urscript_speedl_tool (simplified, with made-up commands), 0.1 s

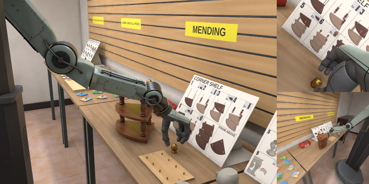R 150 521 1025, 0 100 0, 88 0 47, 45, tips 19 23 148, 31 88 150, 8 88 150, -13 48 80. Base. Camera 576, 0 29 96, 100 0 0

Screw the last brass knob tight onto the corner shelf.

speedl(in_tool([0.002, 0.000, 0.064, 0.00, 0.00, 0.00]), a=5)
rq_move(154)
set_thumb([0.000, 0.000, 0.000])
set_index([0.000, 0.000, 0.000])
set_middle([0.000, 0.000, 0.000])
set_ring([0.000, 0.000, 0.000])
set_base([0.000, 0.000, 0.00])
